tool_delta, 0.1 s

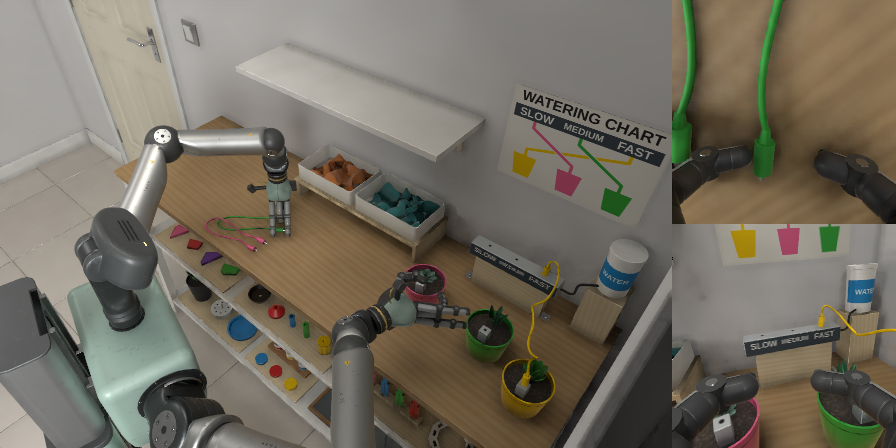R 195 897 763, 82 3 57, 57 0 -82, 37, tips 0 -28 129, 23 103 129, 0 27 130, -23 103 129. L -203 1103 1249, 0 100 0, -2 0 100, 44, tips 0 31 128, 23 -101 131, 0 -31 131, -23 -98 133. Base. Camera 1107, -2 68 74, 100 3 0

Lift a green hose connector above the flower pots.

R500500500500500500499t500499501i500500500m500500500r500500500 L501493500500500500491t500495501i500498499m500505500r500496496 B500500500
